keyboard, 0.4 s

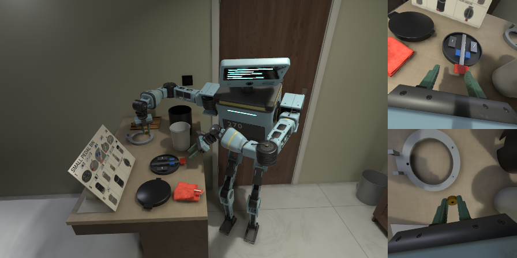R -359 772 1338, 3 99 12, 95 -6 29, 22. L -55 789 1085, -76 65 -8, -11 0 99, 60. Base. Camera 1773, -2 50 87, 100 5 0

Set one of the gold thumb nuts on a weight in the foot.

R> d45 r5 s97 k3 q32 l11 x22 L> a34 f41 w28
